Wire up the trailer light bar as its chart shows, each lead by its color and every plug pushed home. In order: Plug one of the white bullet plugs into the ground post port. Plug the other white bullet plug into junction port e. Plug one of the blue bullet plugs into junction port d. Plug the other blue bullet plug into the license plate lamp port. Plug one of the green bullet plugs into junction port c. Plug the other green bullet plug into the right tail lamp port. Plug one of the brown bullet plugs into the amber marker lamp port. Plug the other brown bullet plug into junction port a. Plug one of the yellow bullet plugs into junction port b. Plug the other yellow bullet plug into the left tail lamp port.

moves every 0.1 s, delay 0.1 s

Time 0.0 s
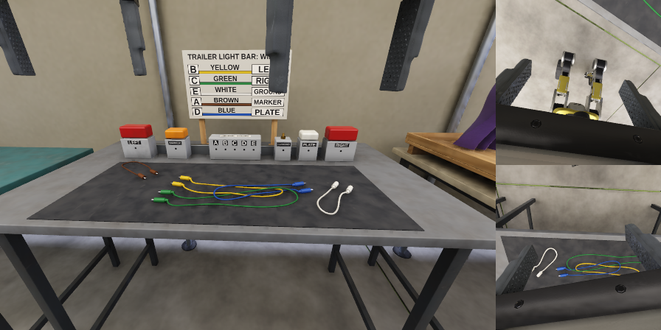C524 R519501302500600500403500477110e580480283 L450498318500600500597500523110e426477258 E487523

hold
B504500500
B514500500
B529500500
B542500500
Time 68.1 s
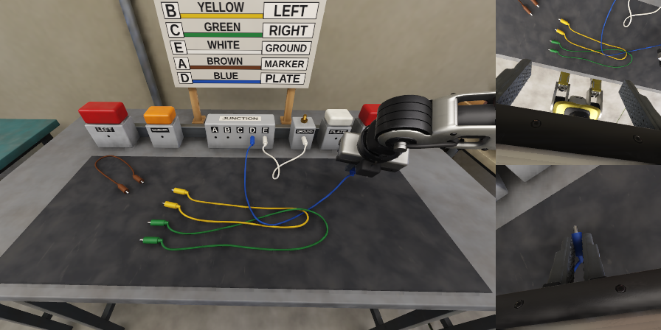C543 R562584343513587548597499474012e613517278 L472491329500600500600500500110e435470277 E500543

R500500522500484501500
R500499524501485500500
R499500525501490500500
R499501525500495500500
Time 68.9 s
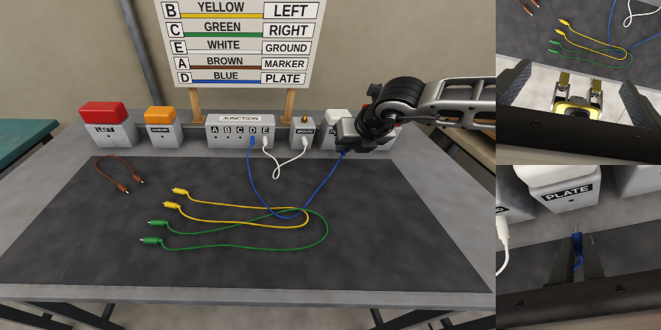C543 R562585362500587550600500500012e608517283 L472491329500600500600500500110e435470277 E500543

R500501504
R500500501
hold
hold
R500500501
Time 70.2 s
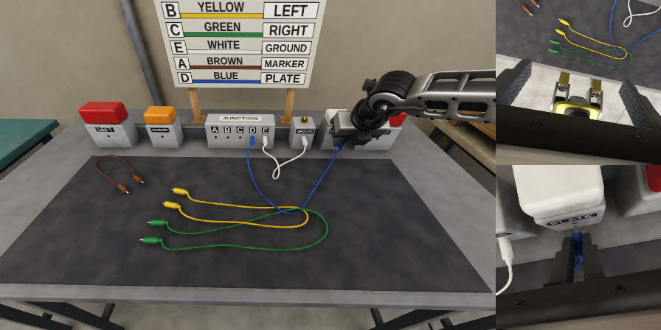C543 R563585367500587550600500500012e606518286 L472491329500600500600500500110e435470277 E500543

hold
R501500502
R501500502
R501500502
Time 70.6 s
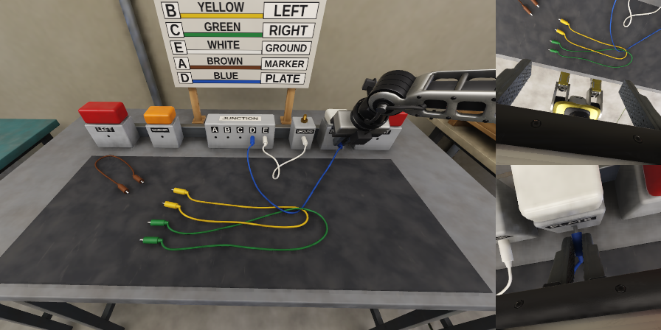C543 R563585368500587550600500500012e606518286 L472491329500600500600500500110e435470277 E500543

R501500503
R501500503
R501500503
R502500504
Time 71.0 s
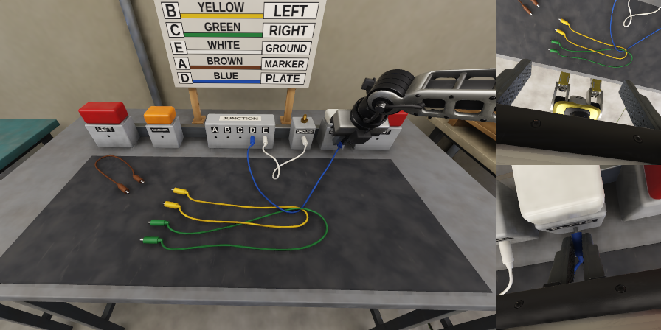C543 R563585369500587550600500500012e606518287 L472491329500600500600500500110e435470277 E500543

R502500504
R502500505
hold
R502500505
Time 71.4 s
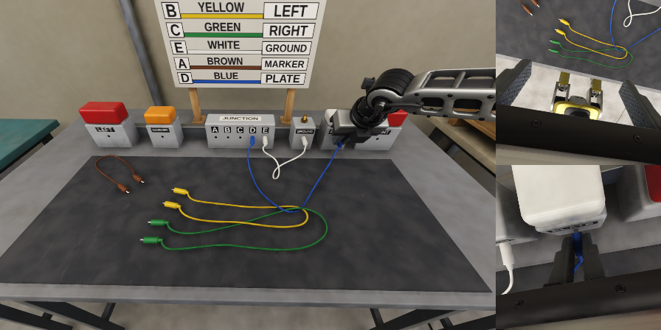C543 R563585369500587549600500500012e605518287 L472491329500600500600500500110e435470277 E500543

R502500506
R502500506
R501500507
hold
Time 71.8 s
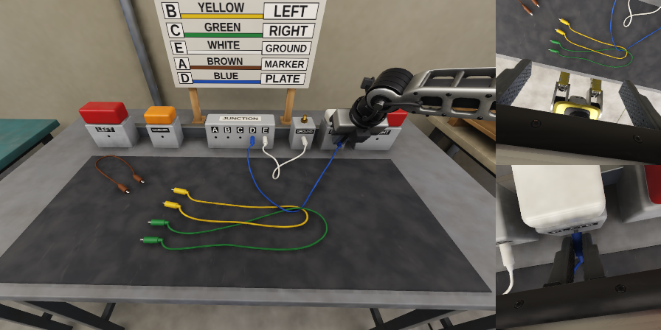C543 R563585370500587549600500500012e605518288 L472491329500600500600500500110e435470277 E500543

R502500507
R502499506
R502499506
R502499507
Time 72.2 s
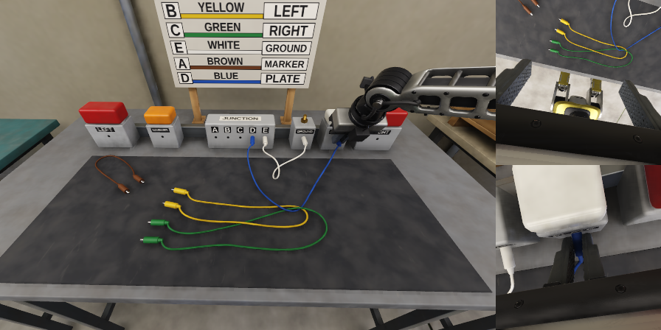C543 R563585371500587549600500500012e604518288 L472491329500600500600500500110e435470277 E500543

R502499508
hold
hold
R502500506
R502500504
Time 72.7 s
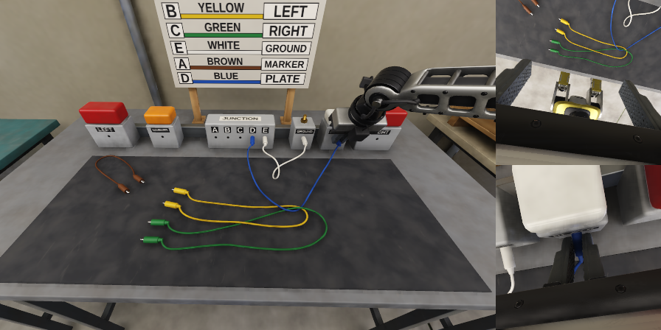C543 R563585371500588548600500500012e604518288 L472491329500600500600500500110e435470277 E500543

R502500502502501499500
R502500501
R502500500
hold
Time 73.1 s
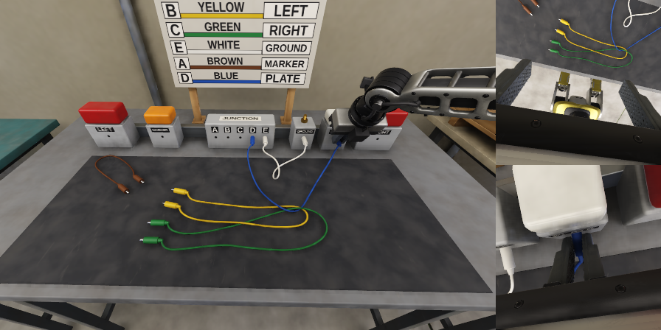C543 R563585370501587550600500499012e605518288 L472491329500600500600500500110e435470277 E500543

hold
hold
R502500499
hold
hold
R500500500500500500500
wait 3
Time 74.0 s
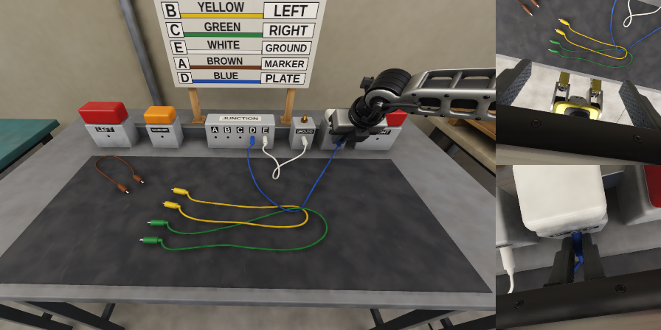C543 R563585370500587550600500499012e605518287 L472491329500600500600500500110e435470277 E500543

R501500499500500500514
R502500499500500500512
hold
hold
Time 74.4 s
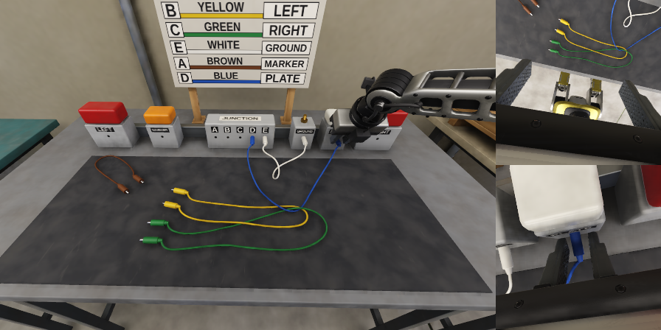C543 R563585370500587550600500499024e605518287 L472491329500600500600500500110e435470277 E500543

hold
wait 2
R500495498
R500489496
R500483493
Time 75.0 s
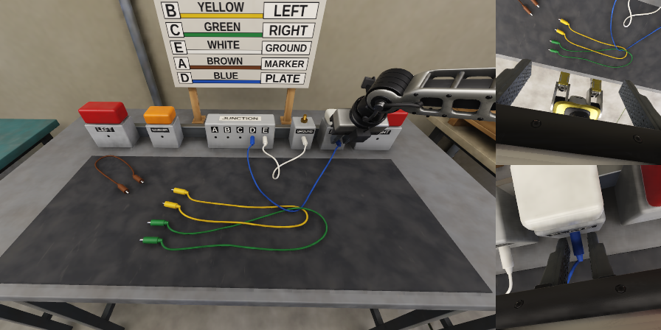C543 R563583370500587550600500499024e606517286 L472491329500600500600500500110e435470277 E500543

R498480489
R492485481500497500500
R484492475500494500500
R476496475499491500500
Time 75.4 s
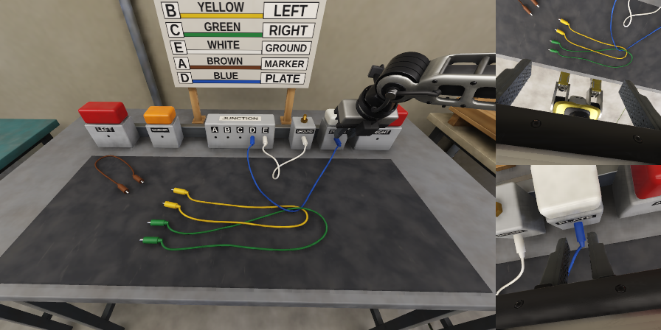C543 R561576363499586550600500503024e609515282 L472491329500600500600500500110e435470277 E500543

R469498478499489500500
R466499481500487500500e496495503
R465499482500486500500e494494505
R464499484499486501500e492496507
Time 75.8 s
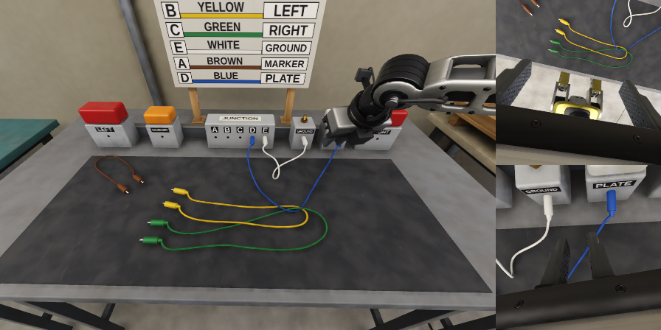C543 R547575354490587549598500520024e608513283 L472491329500600500600500500110e435470277 E500543

R464500485499487501503e490497509
R464500485500486500500
R464499484500486500500
R463500484500486500500
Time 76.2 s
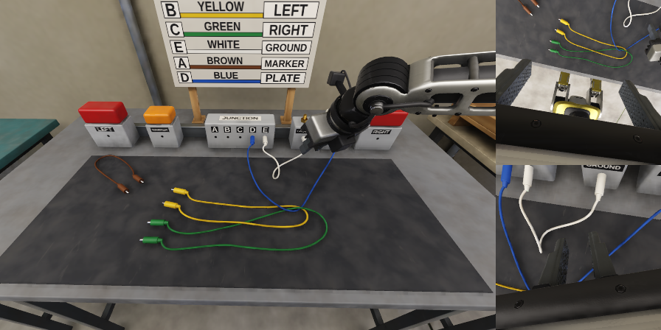C543 R531575347480587546592500540027e603512287 L472491329500600500600500500110e435470277 E500543

R462500485500486500500
R464500484500486500500
R465500482500486501500e485495510
R465500482500485501500
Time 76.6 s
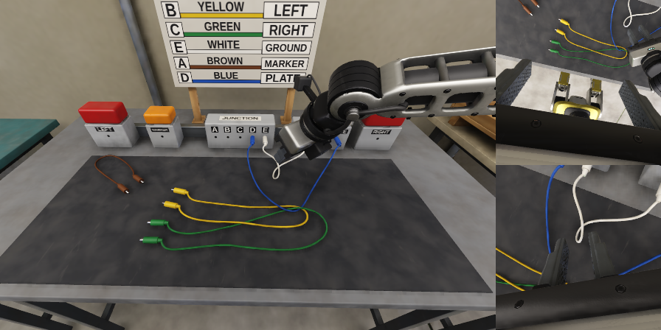C543 R515575339471587540581500559027e596511293 L472491329500600500600500500110e435470277 E500543

R465500483500486500500
R465501483499486500500
R465502483500486500500
R465503483500486500500
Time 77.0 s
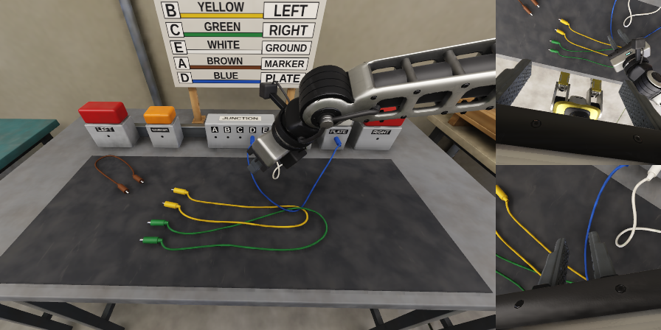C543 R500575332463587533566500575027e587511298 L472491329500600500600500500110e435470277 E500543

R465504483500485501500
R465505484500485501500e475503511
R465507484500485500500e474501510
R465508484500485500500
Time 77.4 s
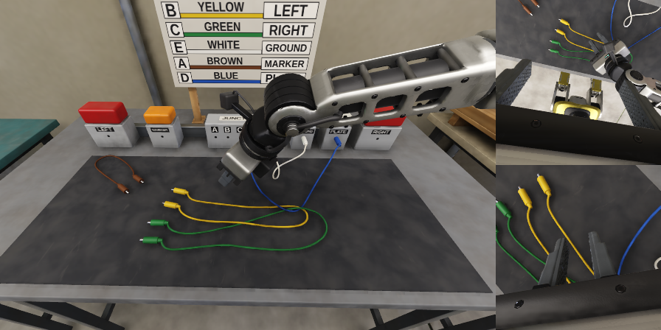C543 R484577324456587523548500588027e576512303 L472491329500600500600500500110e435470277 E500543

R466508484500486500500
R466508485500486501500
R466508486500485501500
R466509486500485500500
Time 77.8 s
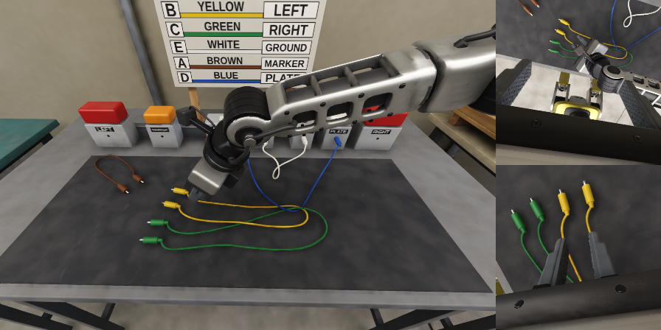C543 R469581317452587513527501596027e564517307 L472491329500600500600500500110e435470277 E500543

R466509486500486500500
R470508488500487501500
R476507490500489501500
R482505493500492500500
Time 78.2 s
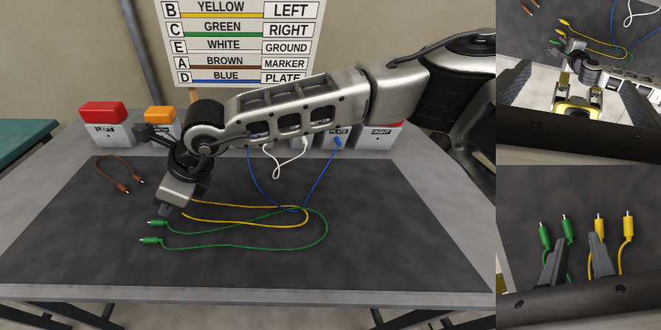C543 R455585312450587503506501600027e552522308 L472491329500600500600500500110e435470277 E500543

R487503495500495500500
R494502498
R499501499500499500500
R500500500
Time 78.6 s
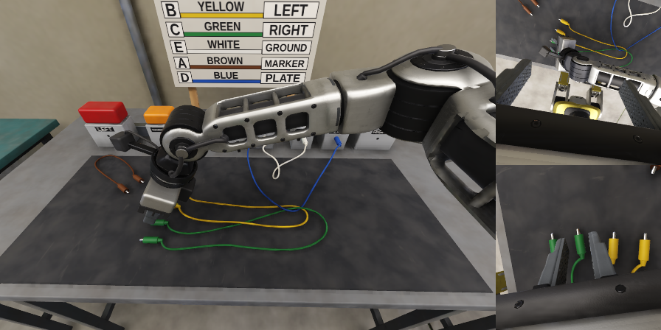C543 R450586310450587499500501600027e548524308 L472491329500600500600500500110e435470277 E500543

hold
hold
R501502500
R501503500501501500500
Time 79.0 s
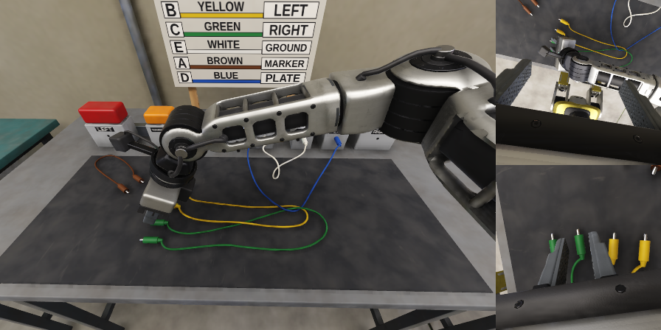C543 R450586310450587499499501600027e548524308 L472491329500600500600500500110e435470277 E500543

R501504500
R500505500
R500506500500501500500
R500506500
